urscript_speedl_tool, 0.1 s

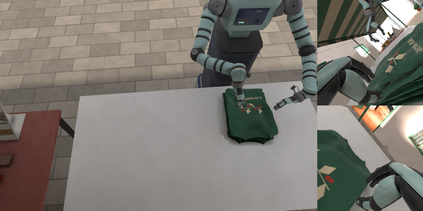R 430 1118 654, 0 100 1, 15 1 -99, 34, tips 13 16 104, 18 63 105, 3 62 105. L 697 1189 648, -53 82 -23, 74 58 34, 28, tips 13 -19 104, 18 -60 105, 4 -60 105. Base. Camera 1284, -3 87 50, 100 4 0

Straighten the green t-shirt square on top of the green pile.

speedl(in_tool([0.004, 0.000, -0.001, 0.00, 0.00, 0.00]), a=5) # right
rq_move(148) # right
set_thumb([0.000, 0.000, 0.000]) # right
set_index([0.000, 0.000, 0.000]) # right
set_middle([0.000, 0.000, 0.000]) # right
speedl(in_tool([0.004, -0.020, -0.073, -0.42, -0.31, -0.49]), a=5) # left
rq_move(166) # left
set_thumb([0.000, 0.000, 0.000]) # left
set_index([0.000, 0.000, 0.000]) # left
set_middle([0.000, 0.000, 0.000]) # left
set_base([0.000, 0.000, 0.00])
